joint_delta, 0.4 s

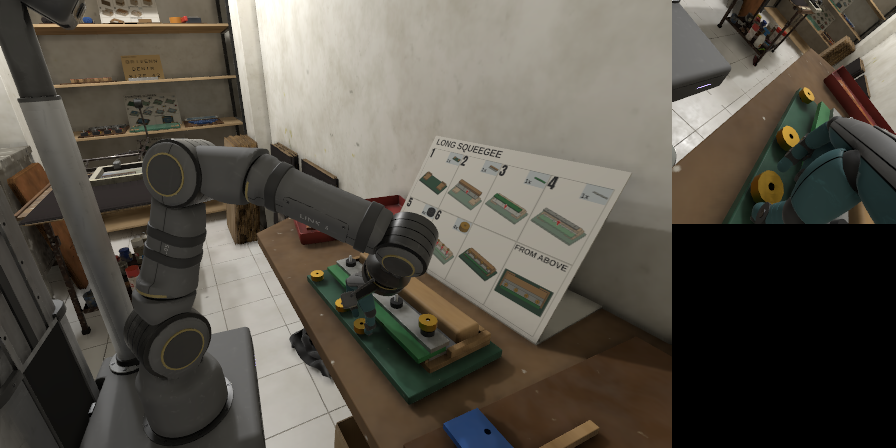R joints -30 13 -62 105 39 95 -135, 364 -55 892, 0 0 -100, -10 100 0, 22, tips 12 16 104, 12 63 105, 5 37 62. Torso joints 386. Base. Camera 204 -505 1280, 25 88 -40, 96 -29 -5

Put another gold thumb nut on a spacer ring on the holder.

R505510506508507490489491t500507500i500495500m500501500 B500500500
